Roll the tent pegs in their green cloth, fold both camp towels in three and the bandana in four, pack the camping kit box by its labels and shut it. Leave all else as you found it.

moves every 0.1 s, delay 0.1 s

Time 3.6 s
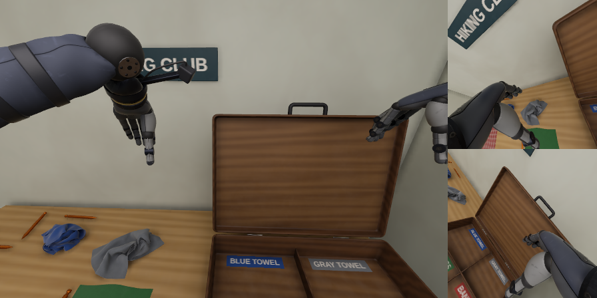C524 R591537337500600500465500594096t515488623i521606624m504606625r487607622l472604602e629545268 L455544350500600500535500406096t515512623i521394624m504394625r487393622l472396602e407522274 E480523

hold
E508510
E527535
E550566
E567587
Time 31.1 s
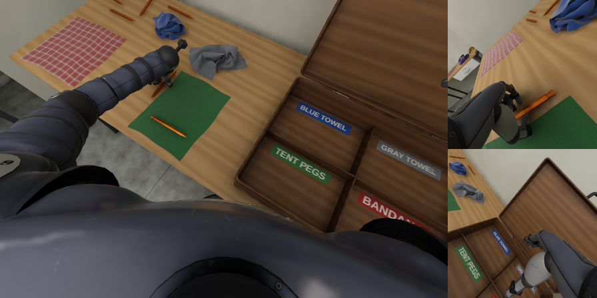C569 R592562290500600500517500599096t515488623i521606624m504606625r487607622l472604602e629532198 L432661387500600500586500450013t518473607i518433608m507457574r490460566l479461560e410593309 E510569

L500504500
hold
L500501500i499500500
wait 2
Lt500495499i501505500
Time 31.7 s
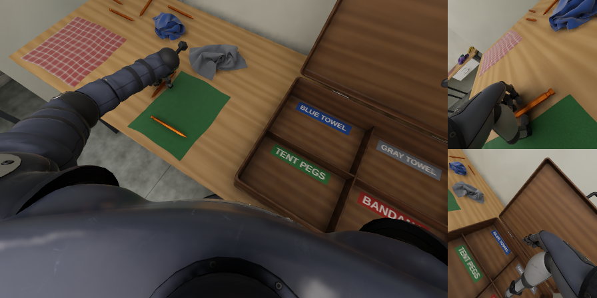C569 R592562290500600500517500599096t515488623i521606624m504606625r487607622l472604602e629532198 L432662388500600500586500449013t518473607i517434608m507457574r490460566l479461560e410594309 E510569

hold
Li501505500
Li500505500
Lt500499500
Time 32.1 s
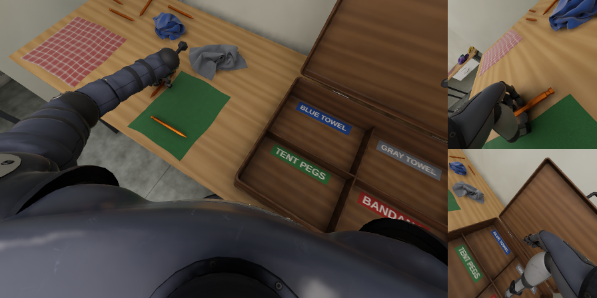C569 R592562290500600500517500599096t515488623i521606624m504606625r487607622l472604602e629532198 L432662387500600500586500449005t518468606i518440607m507457574r490460566l479461560e410594309 E510569

Lt499498501i500504501
Lt500498500i500500501
L500499500t500499499i500501499l500500499
L500496500t501498498i501503498m500500497r500500497l501500497
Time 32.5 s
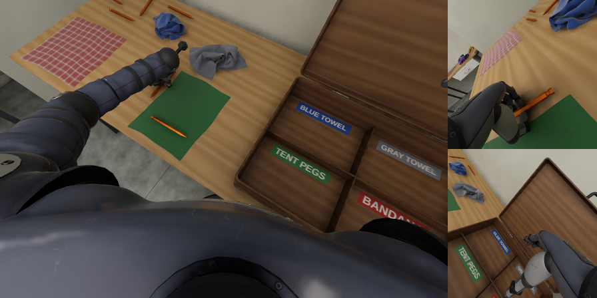C569 R592562290500600500517500599096t515488623i521606624m504606625r487607622l472604602e629532198 L432661387500600500586500449003t518467606i518441608m507457574r490460566l479461560e410594309 E510569

L500492500
L500490500t500497499i500504499m500500497r500500497l501500497
L500490500i500504499m500500497r500500497l501500497
L500490500t500497499m500500497
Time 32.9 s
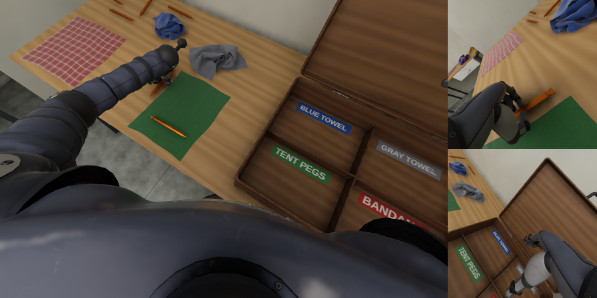C569 R592562290500600500517500599096t515488623i521606624m504606625r487607622l472604602e629532198 L432658387500600500586500450001t518466606i518443608m507456570r490460562l479461556e409593309 E510569

L501489496500503500500t500496499i501504498m500500497r500500497l500499498
L502487488500508500500m500500497
L503486481500511500500m500500497r500499498l500499499
L503485478500513500500e475490489
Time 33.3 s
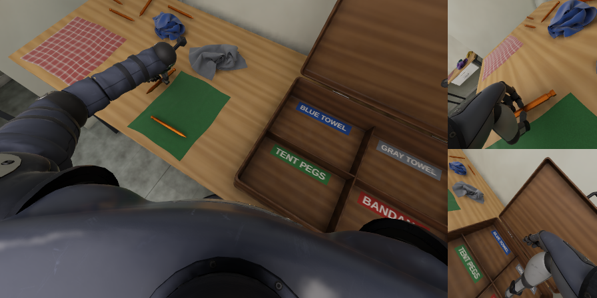C569 R592562290500600500516500599096t515488623i521606624m504606625r487607622l472604602e629532198 L433652383500600501581500441001t518466606i519443608m507456566r490460559l479460554e402591306 E510569

L503485478499513500500m500499498r500499499l500499499
L504485479499513500500
L505489481500514499500
L505496482500515499500r500499499
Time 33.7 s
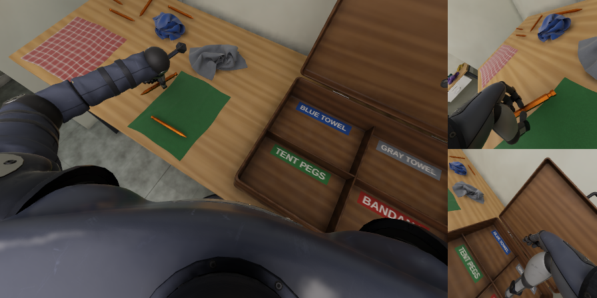C569 R592562290500600500517500599096t515488623i521606624m504606625r487607622l472604602e629532198 L435646374500600501567500426001t518466606i519443608m507455564r490459559l479459553e392587300 E510569

L505500483499516500500
L505501484499517500500
L505501484500517500500
L506502483500517500500
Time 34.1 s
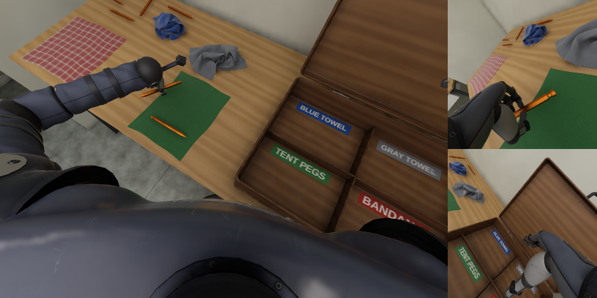C569 R592562290500600500517500599096t515488623i521606624m504606625r487607622l472604602e629532198 L437647366500600500546500411001t518466606i519443608m507455564r490459558l479459553e385584295 E510569

L506501483500517500500
L505501483500517499500
L505501484500517499500
L506502484500517500500
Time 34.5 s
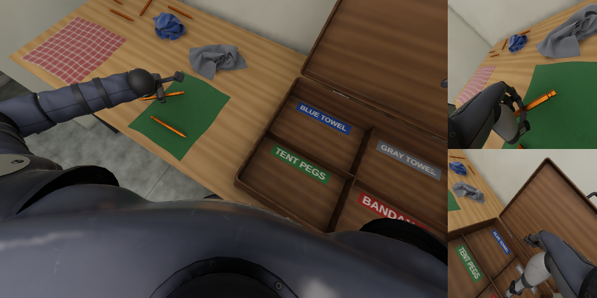C569 R592562290500600500516500599096t515488623i521606624m504606625r487607622l472604602e629532198 L440647359500600500521500402001t518466606i519443608m507455564r490459558l479459553e380580290 E510569

L506502484500517500500
L505501484500517500500
L505501483499517499500
L505501483499517499500e491487493
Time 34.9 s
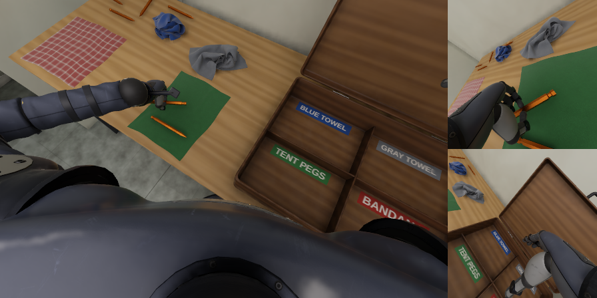C569 R592562290500600500517500599096t515488623i521606624m504606625r487607622l472604602e629532198 L442648352500600500495500400001t518466606i519443608m507455564r490459558l479459553e375576285 E510569

L505501484500517500500e492487494
L506501484500517500500
L506501483500516500500
L505501483500516499500
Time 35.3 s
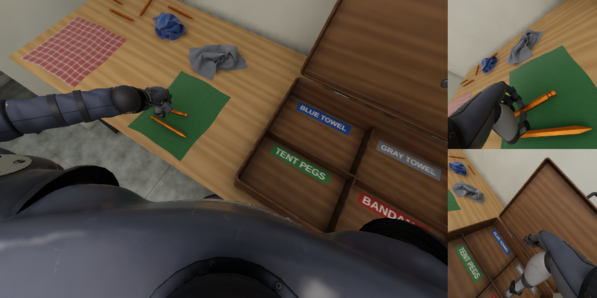C569 R592562290500600500517500599096t515488623i521606624m504606625r487607622l472604602e629532198 L445648344500600500470500405001t518466606i519443608m507455564r490459558l479459553e372571282 E510569

L504504486500515499500
L501509492500510500500
L500513495500507500500
L500514496500506500500
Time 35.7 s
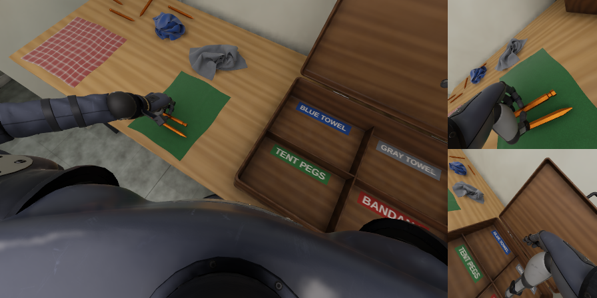C569 R592562290500600500517500599096t515488623i521606624m504606625r487607622l472604602e629532198 L446652340500600500454500411001t518466606i519443608m507455564r490459558l479459553e371570281 E510569

L500513496500506500500
L500512496500506500500
L500509497500504500500
L499505498500502500500
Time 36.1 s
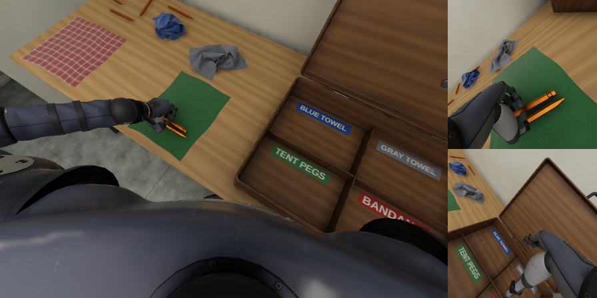C569 R592562290500600500517500599096t515488623i521606624m504606625r487607622l472604602e629532198 L446657339500600500447500415001t518466606i519443608m507455564r490459558l479459553e372572281 E510569

hold
L500500500
hold
L500500500500498500500
L501501499500496500500
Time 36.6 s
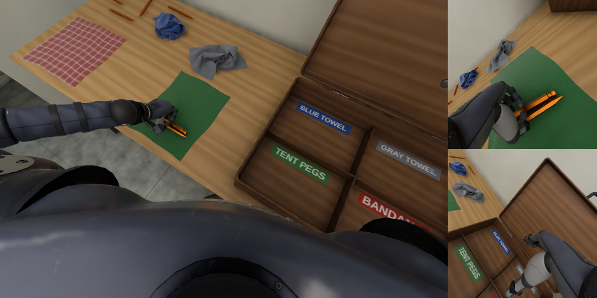C569 R592562290500600500517500599096t515488623i521606624m504606625r487607622l472604602e629532198 L446657338500600500447500415001t518466606i519443608m507455564r490459558l479459553e372572281 E510569

L502502499500496500500
hold
L500500500
Lt501496498i500504499r499499499
